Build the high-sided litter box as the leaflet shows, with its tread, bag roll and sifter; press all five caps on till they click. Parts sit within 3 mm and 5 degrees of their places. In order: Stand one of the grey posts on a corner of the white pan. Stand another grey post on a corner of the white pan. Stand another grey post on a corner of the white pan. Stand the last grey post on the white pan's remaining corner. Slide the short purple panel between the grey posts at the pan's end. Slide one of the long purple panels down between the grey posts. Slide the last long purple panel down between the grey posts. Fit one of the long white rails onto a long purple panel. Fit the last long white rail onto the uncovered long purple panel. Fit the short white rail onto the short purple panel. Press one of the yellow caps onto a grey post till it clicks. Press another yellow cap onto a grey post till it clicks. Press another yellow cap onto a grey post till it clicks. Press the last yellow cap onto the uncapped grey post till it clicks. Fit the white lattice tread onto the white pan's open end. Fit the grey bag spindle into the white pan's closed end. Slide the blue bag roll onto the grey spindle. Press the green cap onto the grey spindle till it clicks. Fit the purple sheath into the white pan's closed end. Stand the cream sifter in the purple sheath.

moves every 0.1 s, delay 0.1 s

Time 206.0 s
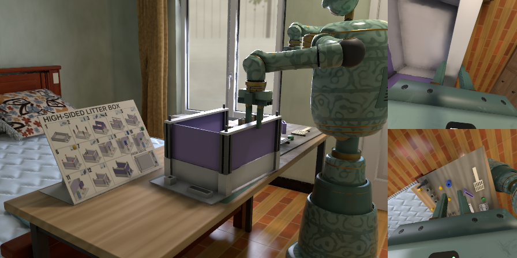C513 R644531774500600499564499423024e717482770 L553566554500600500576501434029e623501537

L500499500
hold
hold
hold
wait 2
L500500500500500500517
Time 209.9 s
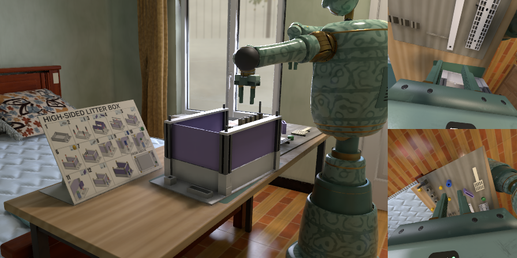C513 R644531774500600499564499423024e717481770 L562563660500600499578500437046e550508587

L520525532
L519526531
L517529528500500500503
L515534523
L513539518501500500495
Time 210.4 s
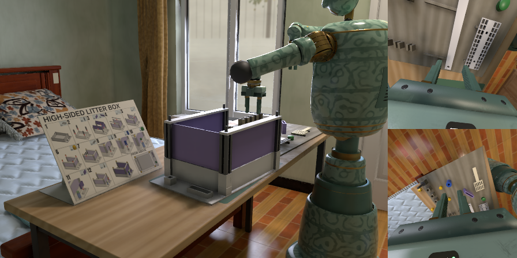C513 R644531774500600499564499423024e717481770 L573579677500600499578499437049e548522608

L511539513
L509535511
L507528508
L504520504
L501510501
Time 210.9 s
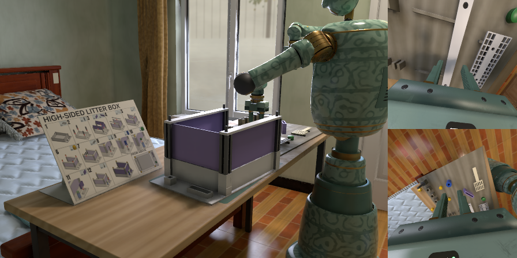C513 R644531774500600499564499423024e717481770 L578597684500600499578499437044e553534617

L500502500
hold
hold
L500509498
L500519497500500501503
L501522497
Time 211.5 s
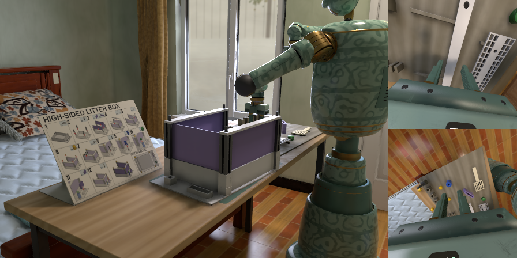C513 R644531774500600499564499423024e717481770 L578600684500600500578500437044e554537617

L501522498501500500492
L500521499
L499519499
L499511499
L500503499
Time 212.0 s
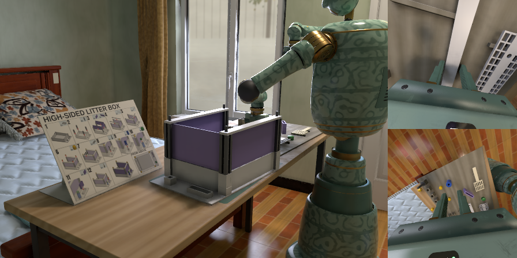C513 R644531774500600499564499423024e717481770 L578613683500600500578500437038e557542616

hold
hold
L500499500500500500462
hold
hold
hold
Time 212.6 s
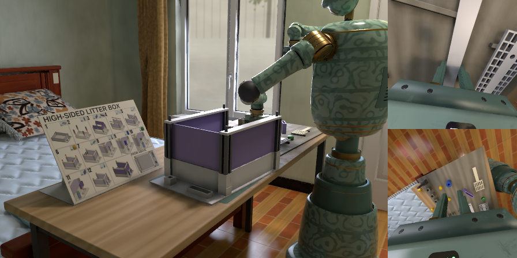C513 R644531774500600499564499423024e717481770 L578613683500600500578500437029e558542616

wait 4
L500488500
L500475500
L501463500
L502455499
L500452499
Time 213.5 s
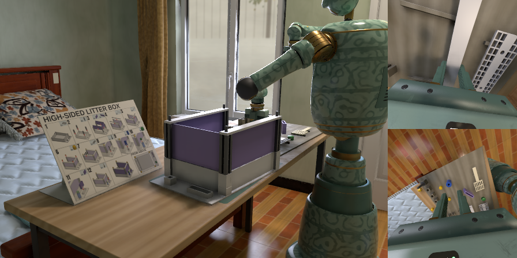C513 R644531774500600499564499423024e717481770 L578603683500600501578501437029e555538615

L498451499
L498451499
L498451499
L499451498
L499450496
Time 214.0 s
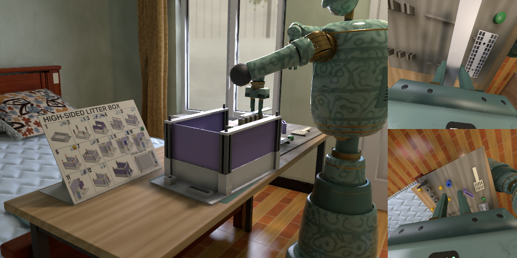C513 R644531774500600499564499423024e717481770 L577577683499600501578501437029e548524616

L498452493499499500500
L497456489499498500500
L491465480499494500500
L486474471499489499500e500483467
L482483464500486499500
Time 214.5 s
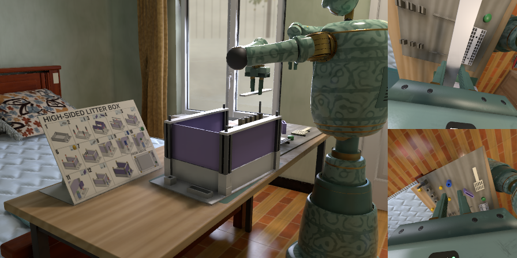C513 R644531774500600499564499423024e717481770 L575553677499600501581501441029e544507612

L480488459500484500500
L479490457499483500500
L477490457499483500500
L475490457499483500500
L475490456499483500500
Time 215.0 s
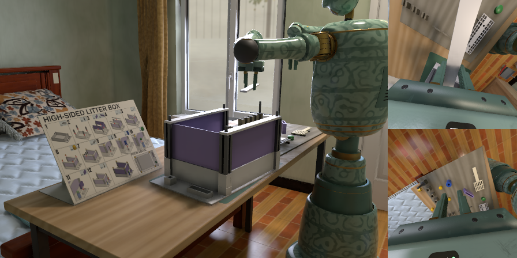C513 R644531774500600499564499423024e717481770 L563545656499600501594501467029e550500585

L475492456500483500500
L476494457500484500500
L477498456499485500500
L478501456499486500500e530494470
L478501456500486500500
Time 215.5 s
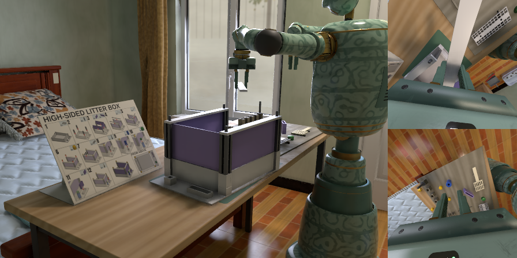C513 R644531774500600499564499423024e717481770 L550542632500600500600500497029e565493561

L479500455500486500500
L479500456499487500500
L478501458499487501500e520499487
L476502457499487501500e518501489
L475502455500487500500e515501491
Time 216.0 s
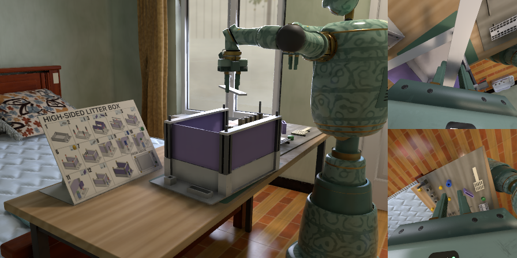C513 R644531774500600499564499423024e717481770 L538543608500600500597500523029e580491550

L476502455500487500500e512501493
L478501456499486501500e509501495
L479501458499486501500e506501497
L480501458499487500500e504501498
L479502457499487500500e500502500
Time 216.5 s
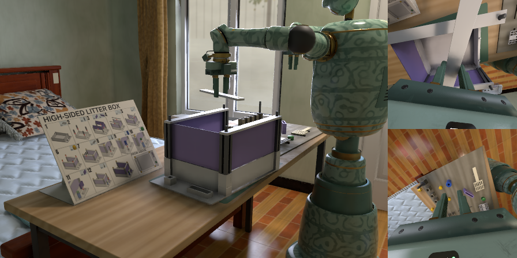C513 R644531774500600499564499423024e717481770 L525544584500600500588500547029e586491546

L477502456500487501500e497502502
L476503455500487501500e493503504
L476503456499487501500e488504506
L477505458499488501500e485504507
L479508461499490501500e483505509
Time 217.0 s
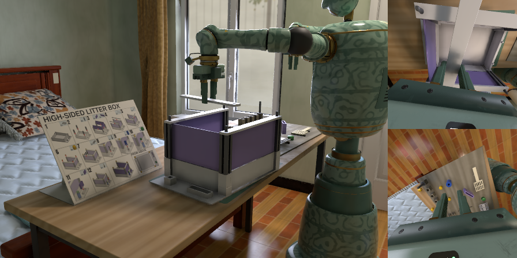C513 R644531774500600499564500423024e717482770 L512545560500600501574499567029e584493547

L482515470499493501500
L485521480
L489519488499499501500
L493514493
L497508497
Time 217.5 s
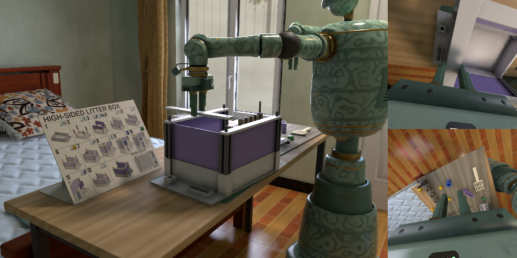C513 R644531774500600499564499423024e717482770 L504553545500600500566500575029e576496552

L499502500
hold
hold
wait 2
L501500500
L502502499
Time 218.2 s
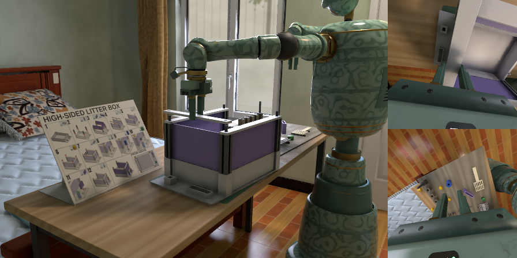C513 R644531774500600499564499423024e717482770 L502556544499600500566501575029e575496553

L502503498500500499500
L501502498
L500501499
hold
L500500500
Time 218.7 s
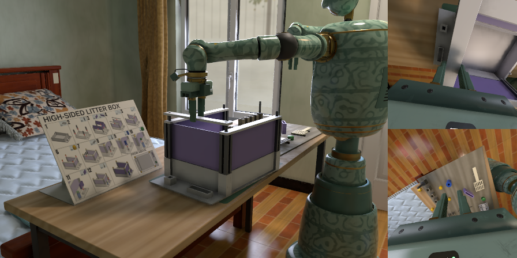C513 R644531774500600499564499423024e717482770 L503558543500600500566500575029e574497553

hold
L500500500
L501501500
L501502500
L500502500
L500503500
L500504500
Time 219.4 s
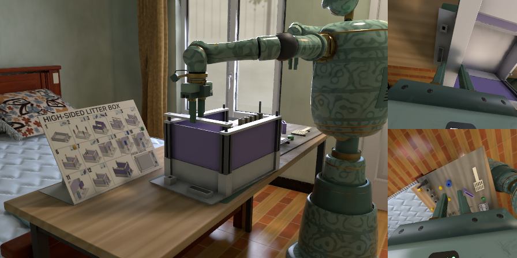C513 R644531774500600499564499423024e717482770 L503559543500600500566500575029e574497553

L500504500
L500503500
L501503500
L501504500
L501504499
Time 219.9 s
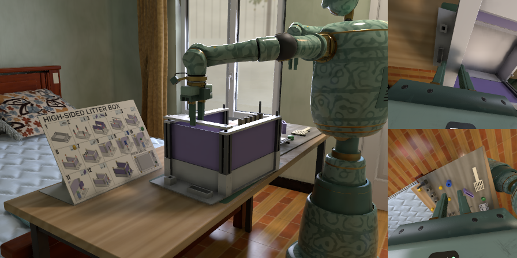C513 R644531774500600499564499423024e717482770 L503561543500600500566500575029e574497554

L501504499
L501504499
L500503500
L500503500
L500499500500500500500
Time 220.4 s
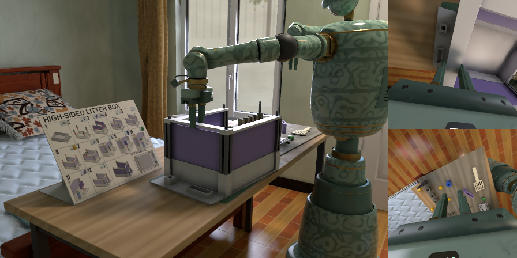C513 R645531774500600499564499423024e717482770 L503563543500600500566500575029e574498554

hold
hold
hold
hold
hold
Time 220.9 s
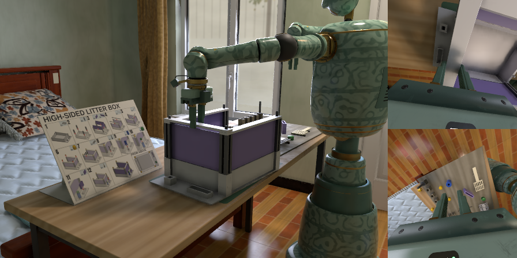C513 R644531774500600499564499423024e717482770 L503563543500600500566500575029e574498553

hold
L501500500500500500517
hold
hold
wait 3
L501487500
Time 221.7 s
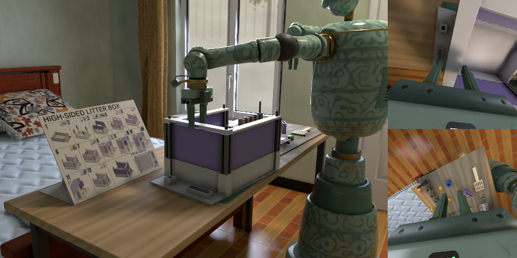C513 R644531774500600499564499423024e717482770 L503563543500600500566500575046e574498553

L501475500
L502467503
L503465508500501500500
L506473520501502500500
L510484532503503501500
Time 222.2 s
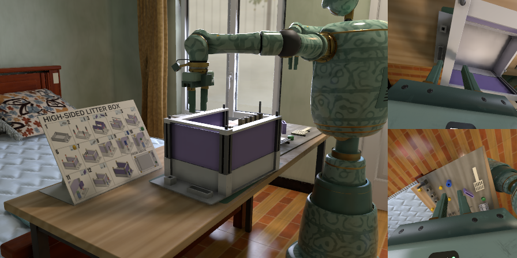C513 R644531774500600499564499423024e717482770 L504548546499600500567500575046e576494552

L514493540504504502500e516499490
L517497545504505502500e515500491
L519499547504505501500e514499492
L520500548504505501500e511499494
L519499548505505501500e507499496
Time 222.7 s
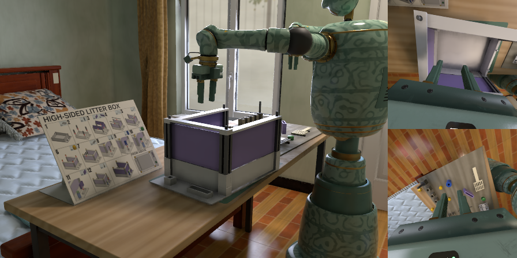C513 R644531774500600499564499423024e717482770 L511545566496600505572499569046e584493547

L517498549505505501500e503500499
L516498550505505502500e499500501
L517500551504505502500e496502502
L518500548504505502500e495501502
L520501546505505501500e495502502
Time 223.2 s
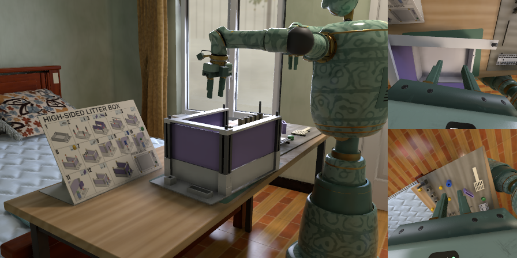C513 R644531774500600499564499423024e717482770 L522545596493599513579498562046e585493547

L520501546505505501500e492502504
L518500546504505502500e489502506
L518500546504505502500e487502508
L520501546505505501500e485503509
L520501546505505501500e482504512
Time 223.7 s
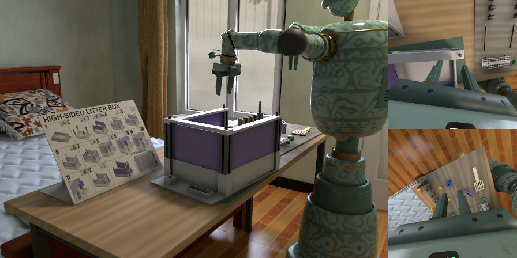C513 R644531774500600499564499423024e717482770 L532546620491597521584497554046e580493549

L519499546504505502500
L519501545504505502500
L518502546504505502500
L519506545504505502500
L519508541503504501500
